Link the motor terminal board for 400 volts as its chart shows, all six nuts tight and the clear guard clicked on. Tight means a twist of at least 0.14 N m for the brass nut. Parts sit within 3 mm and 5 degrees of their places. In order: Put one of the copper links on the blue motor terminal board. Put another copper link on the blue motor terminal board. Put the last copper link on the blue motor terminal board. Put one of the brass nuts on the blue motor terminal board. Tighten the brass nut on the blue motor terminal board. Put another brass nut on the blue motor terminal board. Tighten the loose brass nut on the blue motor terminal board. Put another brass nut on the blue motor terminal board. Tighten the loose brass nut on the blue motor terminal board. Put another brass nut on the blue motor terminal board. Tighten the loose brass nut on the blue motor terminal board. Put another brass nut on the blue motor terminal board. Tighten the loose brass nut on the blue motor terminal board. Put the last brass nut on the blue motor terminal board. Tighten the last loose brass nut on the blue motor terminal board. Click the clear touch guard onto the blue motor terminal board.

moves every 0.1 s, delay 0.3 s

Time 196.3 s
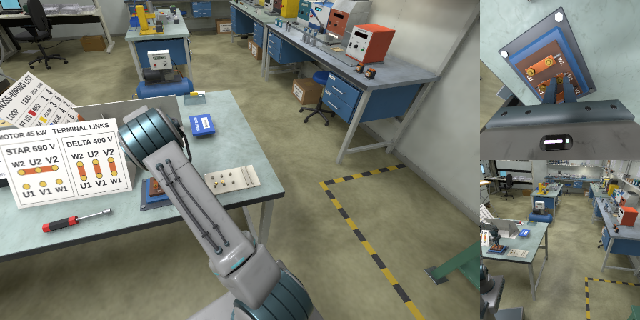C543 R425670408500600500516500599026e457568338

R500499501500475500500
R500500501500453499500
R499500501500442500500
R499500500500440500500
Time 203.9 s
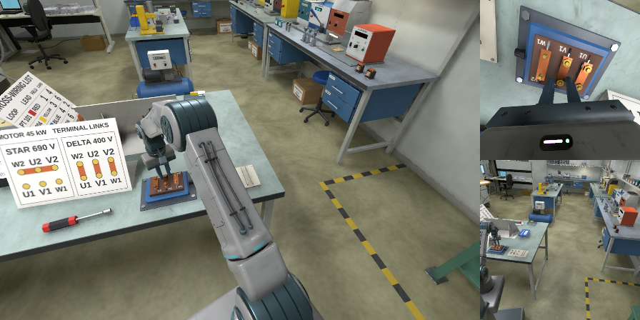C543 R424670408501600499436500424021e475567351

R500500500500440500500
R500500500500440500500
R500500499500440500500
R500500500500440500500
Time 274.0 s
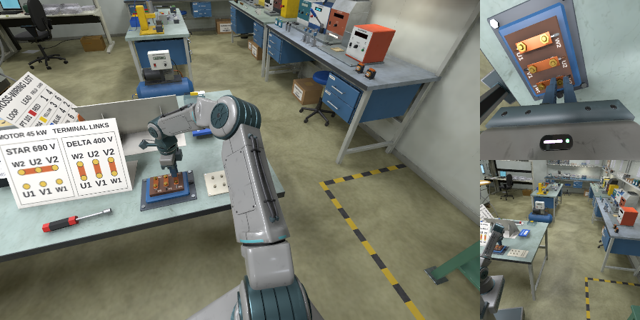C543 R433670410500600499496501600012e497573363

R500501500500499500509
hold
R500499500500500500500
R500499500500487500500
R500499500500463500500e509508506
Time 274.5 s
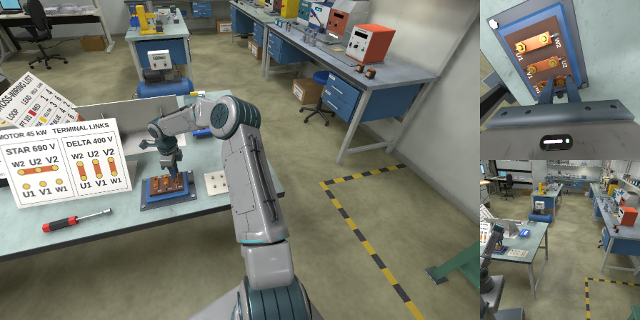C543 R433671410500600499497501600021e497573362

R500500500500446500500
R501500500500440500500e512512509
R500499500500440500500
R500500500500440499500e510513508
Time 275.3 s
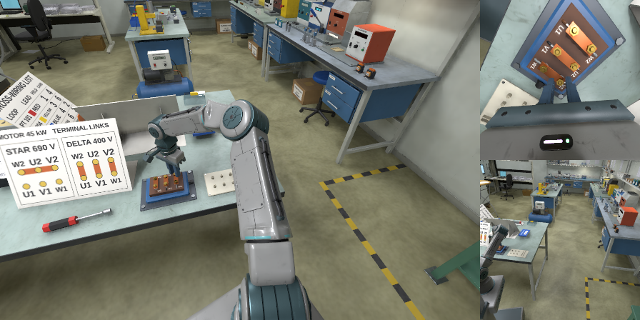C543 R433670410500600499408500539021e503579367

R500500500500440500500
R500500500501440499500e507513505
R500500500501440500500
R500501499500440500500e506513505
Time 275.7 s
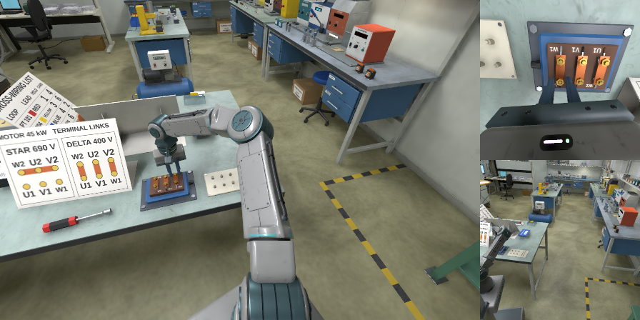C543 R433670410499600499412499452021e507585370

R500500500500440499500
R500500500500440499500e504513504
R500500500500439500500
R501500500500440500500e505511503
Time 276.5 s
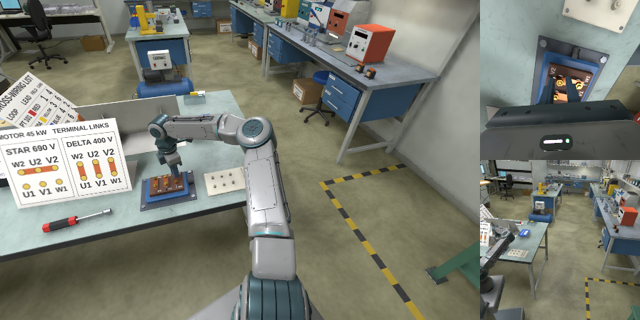C543 R433670410500600499573500432021e512596374

R500500500500443500500
R500500500500450500500e501508502
R500500500500465500487
R500500499500483500500
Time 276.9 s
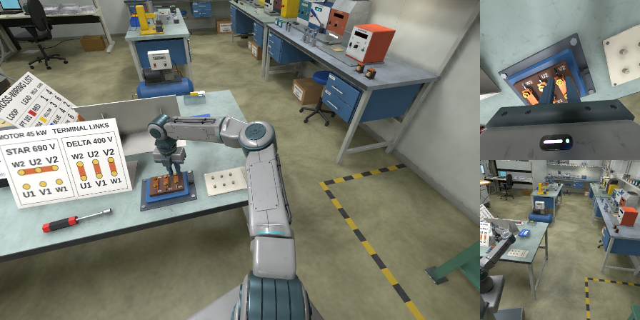C543 R433670410500600500600500504021e513599374

hold
R500500500
R500500500500514500500
R500500500500538500495e499496499
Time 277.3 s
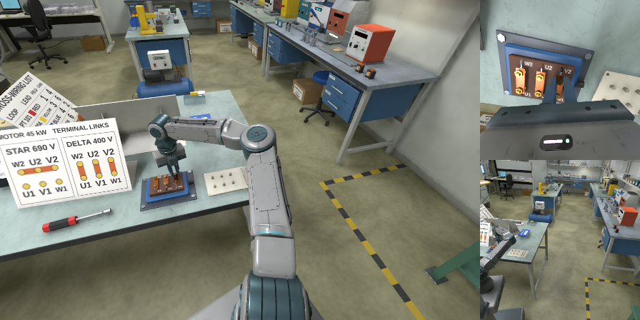C543 R433670410499600499584501554012e513601375

R500500500500554500500
R500500500500559500500e498492498
R500500500500560500500
R500500500500560500500e497492498
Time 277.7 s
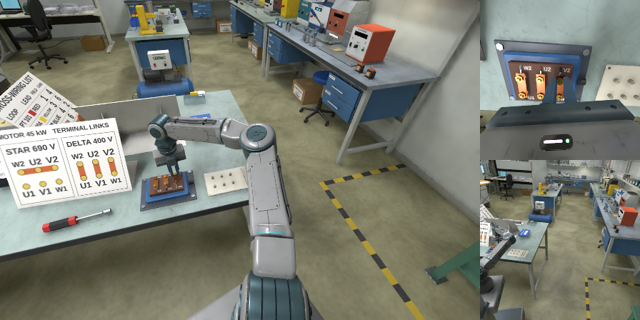C543 R433670410500600499595501531012e513600375

R500500500500560500500
R500500500500560500500e497490497
R501500500500560500500
R501500500500560500500e497490497
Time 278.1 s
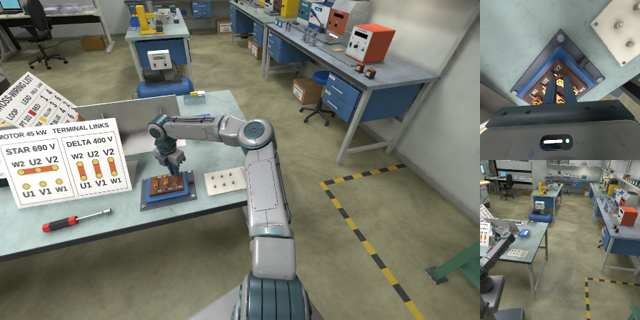C543 R433670410500600499584500446012e512596374

R501500500500561500500
R501500500500561500500
R501500499500560500500e495489496
R501500499500560500500
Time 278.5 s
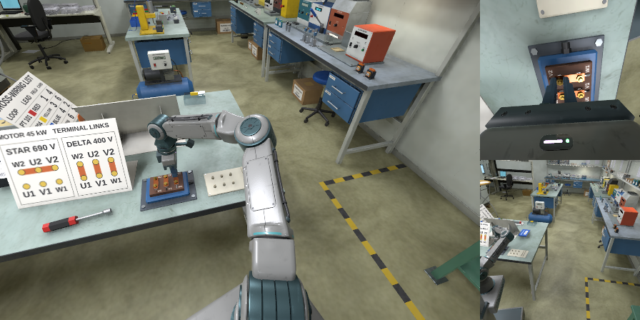C543 R433670410500600499511499401012e510592372

R501500499499560501500
R500500499499560501500e494489495
R500500499500560500500
R500500499500560500500e492489494
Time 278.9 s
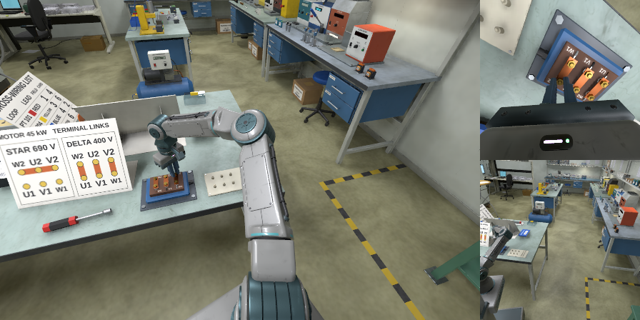C543 R433670410500600500422500438012e507585370

R500500499499560500500
R500500499499560500500
R500500499500560500500e491488493
R500500499500560500500
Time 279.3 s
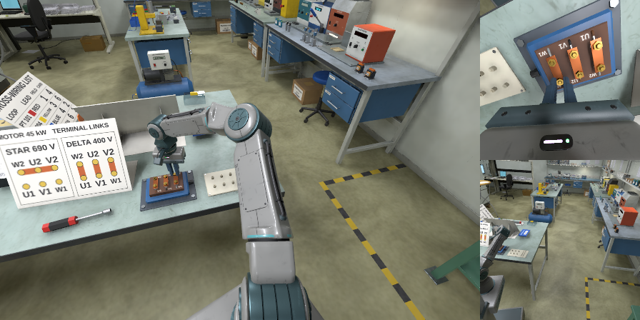C543 R433670410500600500401500511012e505581368

R500500500500557500500
R500500500500550500500e491490493
R500500500500535500500
R500500500500516500500
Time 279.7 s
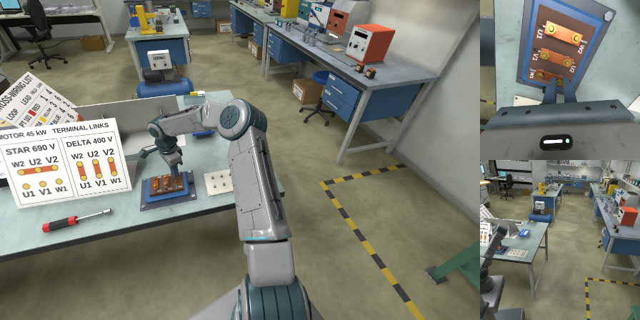C543 R433670410500600499447501584012e500576365

hold
hold
R500500500500500500514
R500500500500500500509
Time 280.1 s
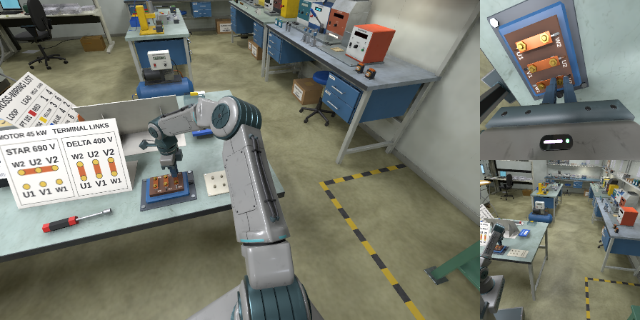C543 R433671410500600499496501600012e497574363

hold
hold
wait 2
R500500500500496500500
R500500500500475500500
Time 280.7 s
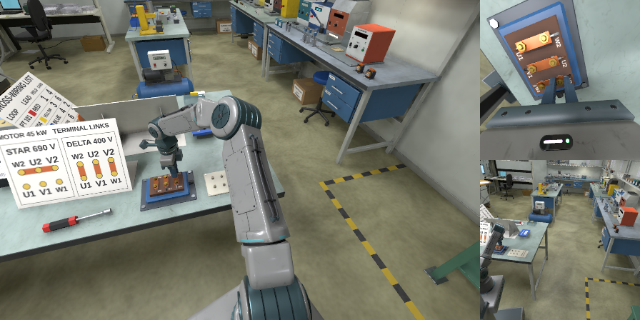C543 R433671410500600499496501600021e497573363

R500500500500453500500e511510507
R500500500500442500500
R500500500500440500500e513512508
R500499500500440500500
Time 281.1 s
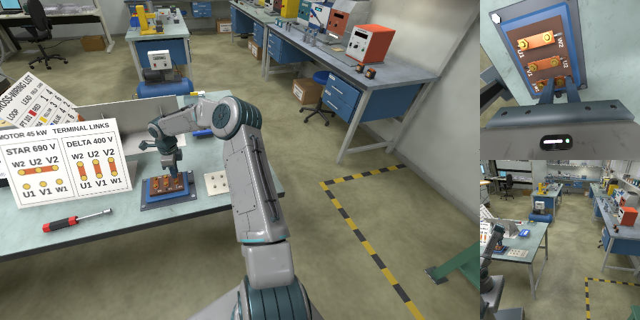C543 R433671410500600499481501598021e498574363

R500500500500440500500e511513507
R500500500500440500500
R500500500500440500500e509514507
R500500500500440500500
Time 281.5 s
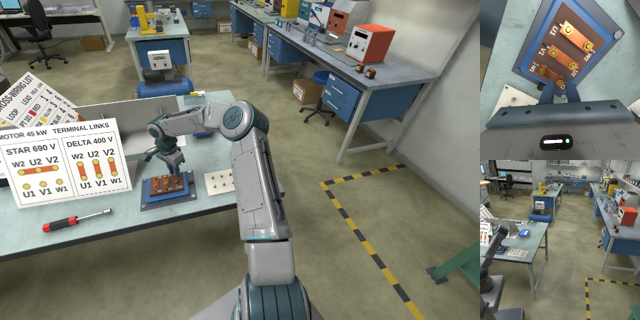C543 R433670410500600499413500548021e503579367

R501501500500440500500e508513506
R500500500500440500500
R500500499500440500500e507513505
R500500499501440500500
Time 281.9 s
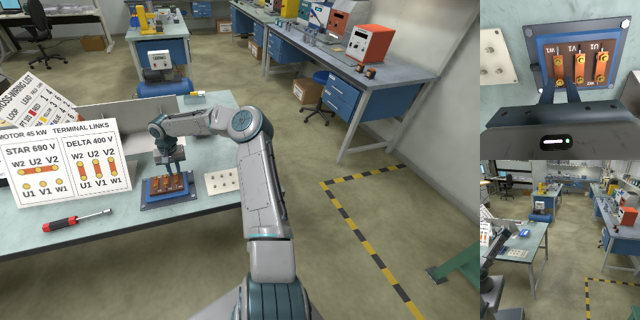C543 R433670410500600499407499462021e507585370

R500500500501440500500e505513505
R500500500501440499500
R500501500500440499500e504513504
R500500500500440500500
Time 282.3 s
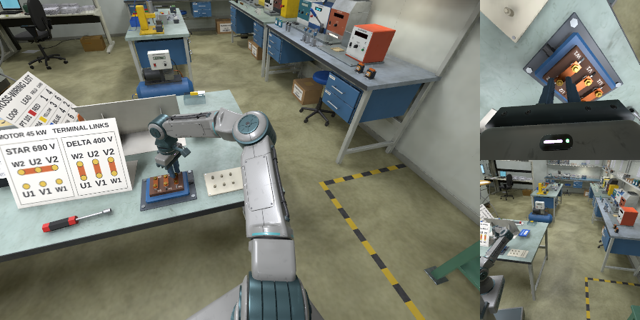C543 R433670410499600499482499402021e510591372

R500500500500440500500e504511503
R500500500500440500500
R500500500500440500500e503511503
R500500500501440500500
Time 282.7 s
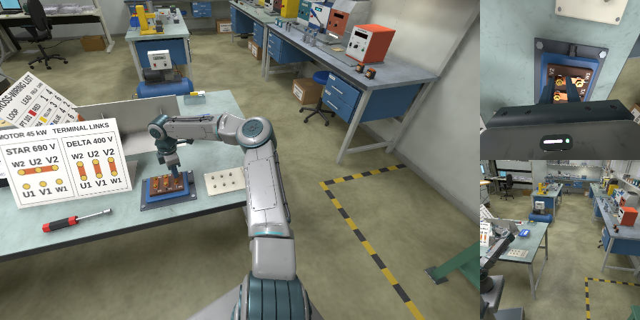C543 R433670410499600499557499418021e512595373

R500500500501441500500e501510503
R500500500500447500500
R500500500500456500487
R500499500500474500500
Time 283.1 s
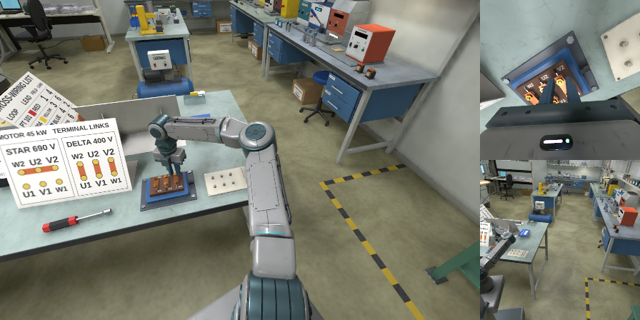C543 R433670410499600499600501493021e513599374

R500499499
R500499499500499500500
R500499499500504500495e501501500
R500499499500524500500
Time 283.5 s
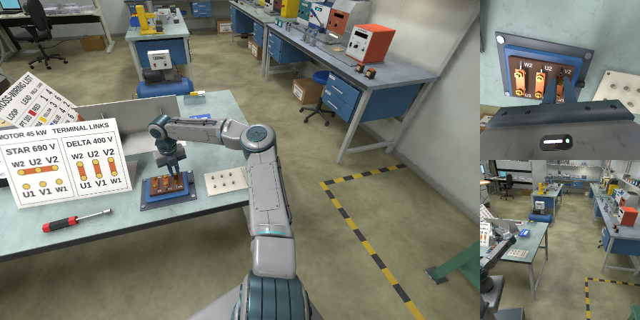C543 R433670410499600499585501552012e513601375

R500499499500547500500e499495499
R500499500500558500500
R500499500500560500500e498492498
R500499500500560500500
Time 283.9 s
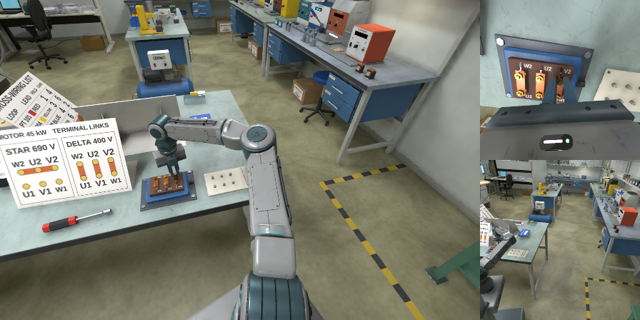C543 R433670410499600499591501541012e513601375

R500499500500560500500e499491497
R500499500500560500500
R500499500500560500500e497490497
R500499500500561500500
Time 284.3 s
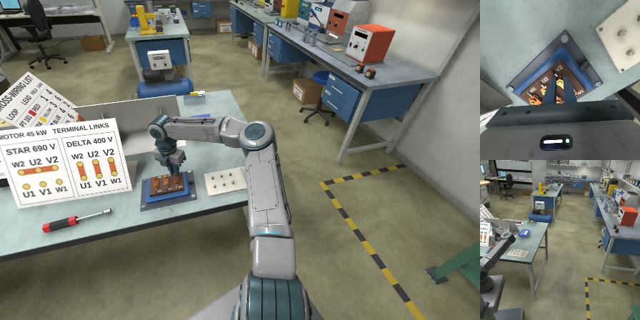C543 R433670410500600499590500456012e512597374

R500499499500561500500e496489496
R500499499500560501500
R500499499500560501500e496488496
R500499500500560500500
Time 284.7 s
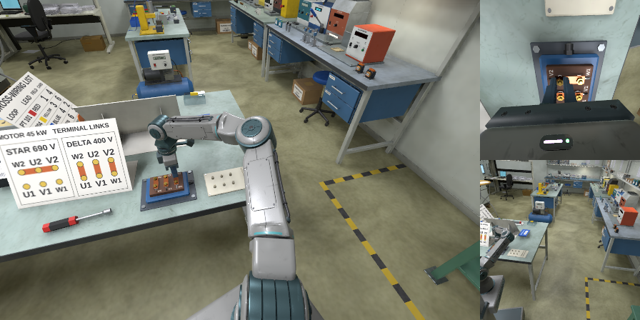C543 R433671410500600499522499402012e510593373

R500499500499560500500e494490496
R500499500499560500500
R500499500500560500500
R500499500500560500500e493487494
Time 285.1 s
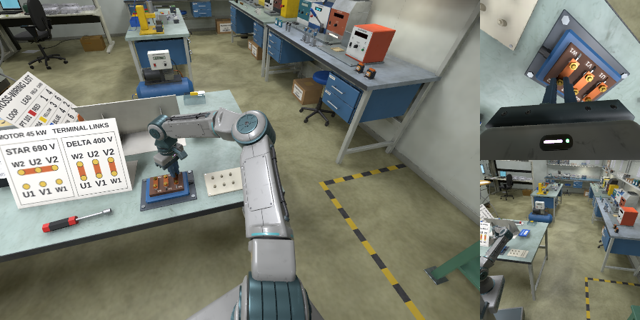C543 R433670410500600499437499422012e508588371

R500499500500560500500
R500499500500560500500e493488493
R500499500500560500500
R500499500500560500500e491487492
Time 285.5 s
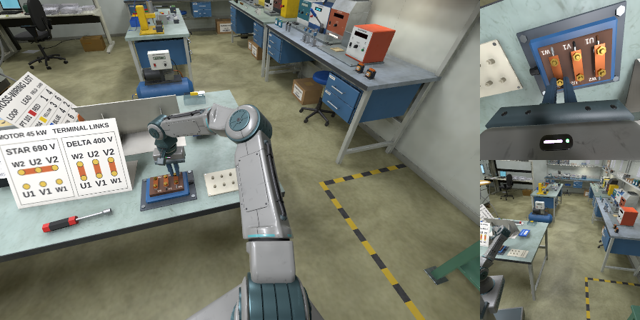C543 R433671410500600499401500511012e504581368

R500499500501559500500
R500499500501554500500e491489492
R500499500500544500500
R500499500500526500500
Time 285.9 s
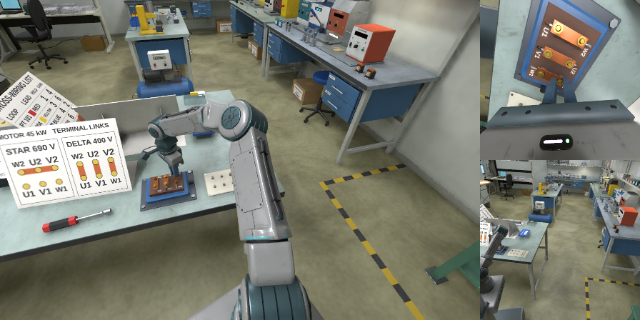C543 R433671410500600498437501578012e501578366

hold
hold
hold
hold
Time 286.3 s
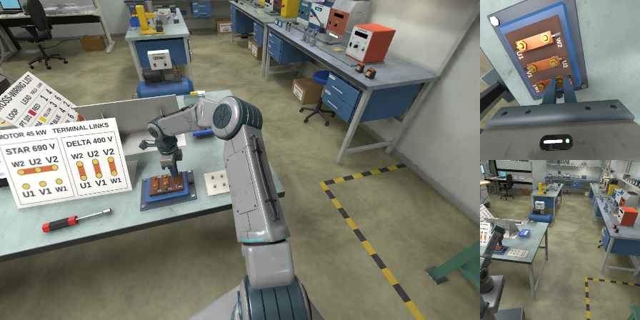C543 R433671410500600499495501600012e497574363

hold
R500498500
hold
hold
R500498500500500500515
R500498500500500500509
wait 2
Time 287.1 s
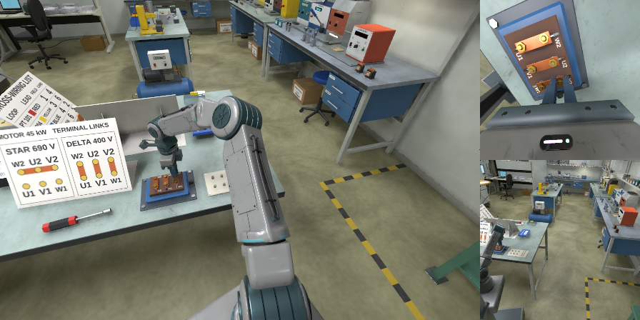C543 R433671410500600499496501600012e497574363

R500501500500487500500
R500500500500463500500e509507506
R501500500500446500500
R501500500500441500500e513512508
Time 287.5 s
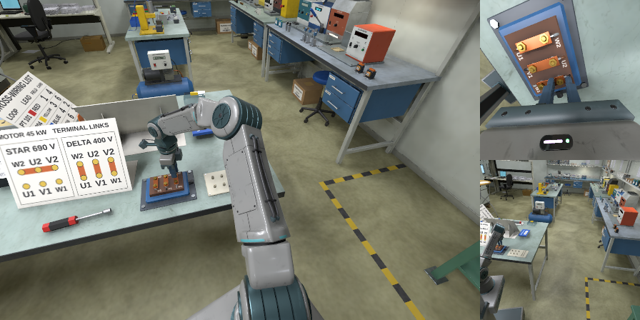C543 R433670410500600499496501600021e497574363

R500501499500440500500
R500500500500440500500e511513508
R500500500500440500500
R500500500500440500500e509514507
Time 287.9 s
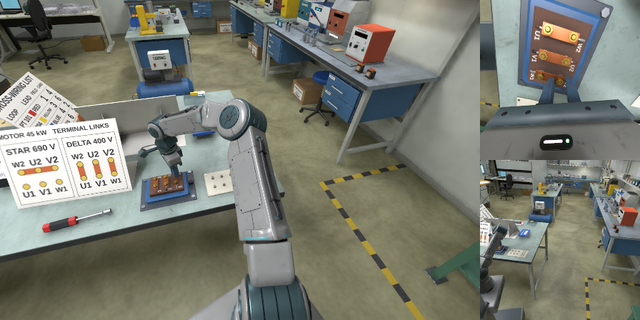C543 R433670410500600499434501575021e501578366

R500500500500440500500
R501500500500440500500e508513506
R500500500500440500500
R500500500500440499500e506513505
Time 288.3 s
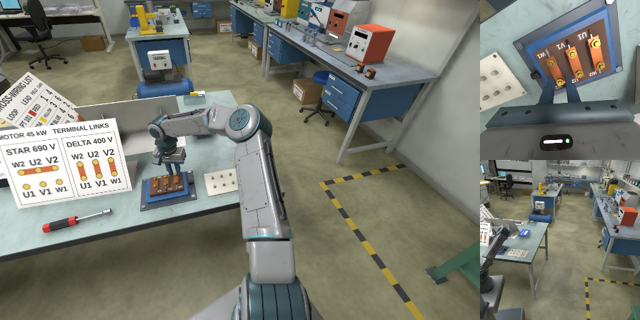C543 R433670410500600499400499495021e506583369

R500500500501440499500
R500500500500440500500e506513504
R500500499500440500500
R500500500500440500500e505512504
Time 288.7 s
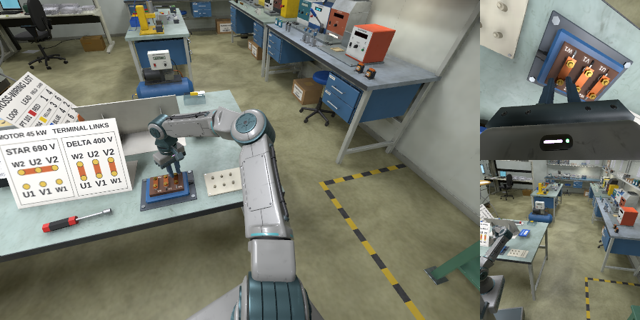C543 R433670410500600499441499419021e509588371

R500500500500440500500
R500501500500440500500e504511503
R500500500501439500500
R500500500501439500500e503511503
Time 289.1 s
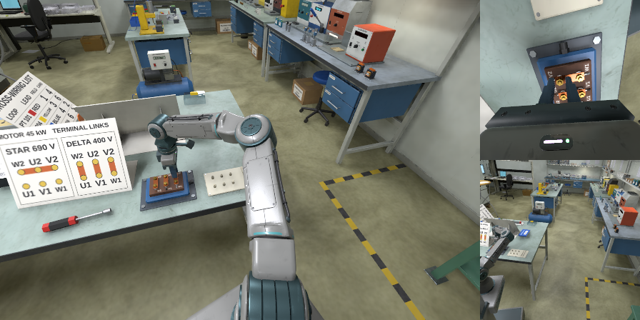C543 R433670410500600499526499404021e511593373

R500499500500440500500
R500500500500440500500e502511503
R500500500501444500500
R500500499500451500500e501508502
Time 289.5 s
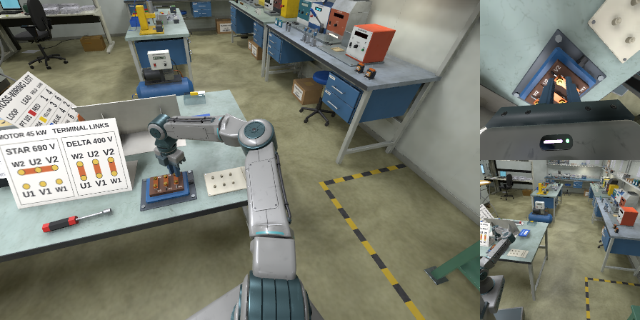C543 R433670410500600500592500461021e512597374

R500500500500465500487
R500500500500483500500
hold
hold
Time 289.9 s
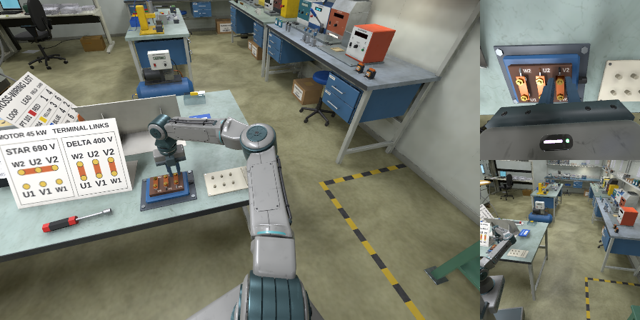C543 R433670410499600499592501540021e513601375

R500500500500514500495
R500500500500537500500e499496499
R500500500500554500500
R500500500500559500500e498492498
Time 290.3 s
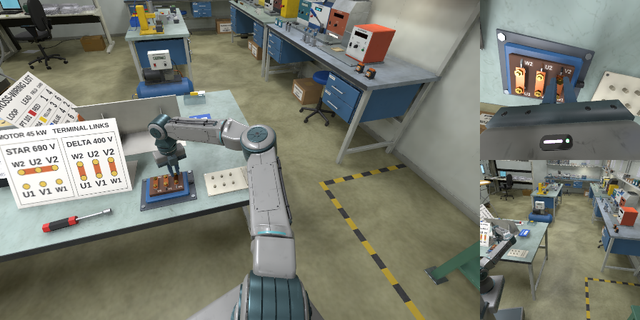C543 R433670410499600499585501552012e513601375

R500500500500560500500
R500500500500560500500e498492498
R500500500500560500500
R500500500500560500500e497492498
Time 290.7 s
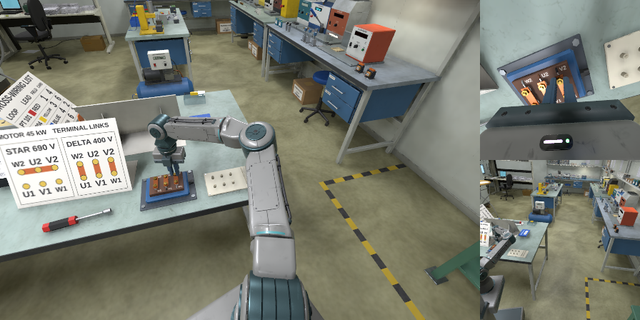C543 R433670410500600499599500488012e513599374

R501500500500560500500
R501500500500560500500
R501500500500560500500e496489496
R501500500499561500500
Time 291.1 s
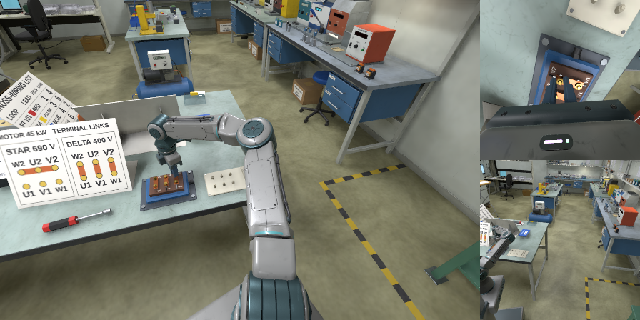C543 R433670410500600499553500415012e511595373

R501500500499561500500e495489496
R501500499500560500500
R501500499500560500500e494489496
R500500499500560500500
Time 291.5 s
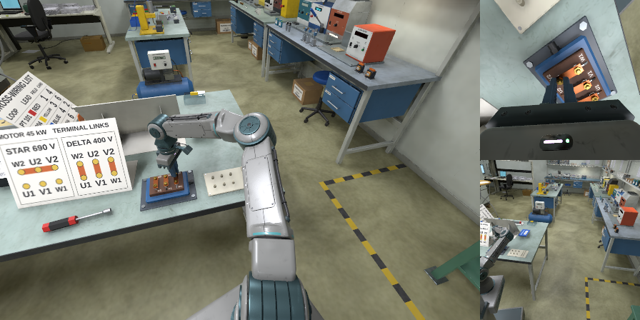C543 R433670410499600499467499406012e510590372

R500500499499560500500e492489495
R500500499499560500500
R500500499500560500500e492488494
R500500499500560500500
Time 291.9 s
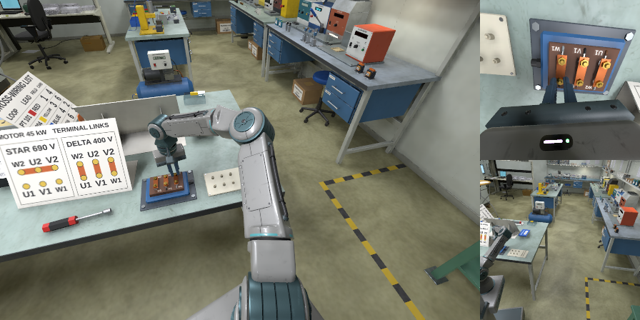C543 R433670410500600500406499467012e507585370

R500500499500560500500
R500500500500560500500e490489493
R500500500500556500500
R500500500500550501500
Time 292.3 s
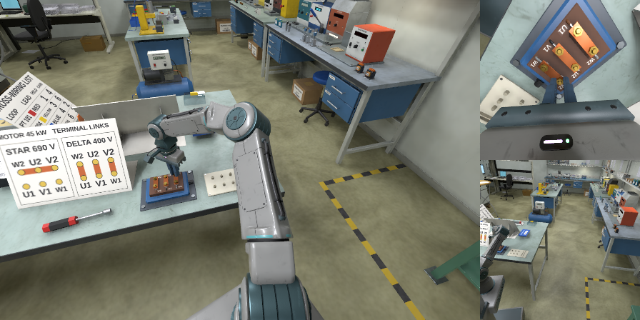C543 R433670410500600499415500553012e503580367

R500500500500536501500
R500500500500517500500
hold
hold
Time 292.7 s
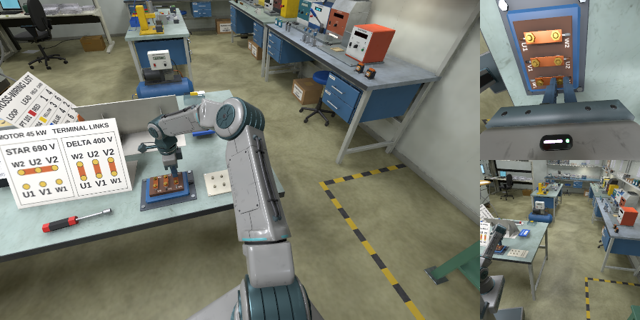C543 R433670410500600499482501598012e499575364

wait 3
R499501500
hold
hold
R499501500500500500514
R499501500500500500509
